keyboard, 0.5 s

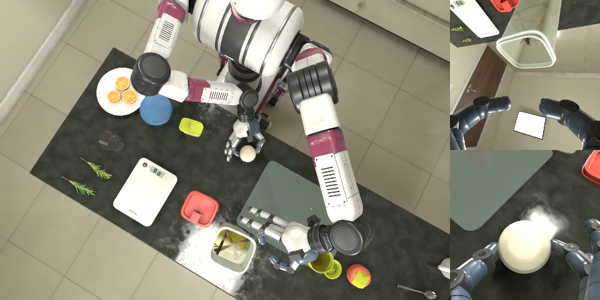R 85 1143 165, 8 70 -71, -98 -7 -17, 55, tips 0 -38 145, 23 78 145, 0 35 146, -23 78 145. L 101 800 -137, -67 69 -26, 52 19 -83, 30, tips 0 25 129, 23 -103 129, 0 -23 131, -23 -103 129. Camera 1192, 0 99 15, 100 0 0

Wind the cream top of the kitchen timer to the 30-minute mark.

R> a1 r8 w1 z13 thumb 0 -22 3 index 0 7 -3 middle 0 28 5 ring 0 5 -3
